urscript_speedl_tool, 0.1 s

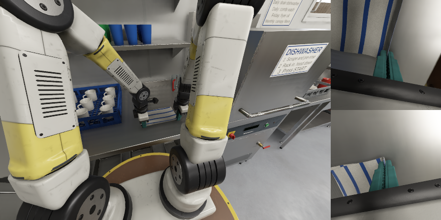R 85 488 566, -7 98 19, 29 20 -93, 3. L -129 486 497, -6 98 20, 29 21 -93, 3. Camera 516, 0 60 80, 100 0 0

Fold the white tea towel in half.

speedl(in_tool([0.000, 0.000, 0.000, 0.00, 0.00, 0.00]), a=5) # right
rq_move(255) # right
speedl(in_tool([0.000, 0.000, 0.000, 0.00, 0.00, 0.00]), a=5) # left
rq_move(242) # left
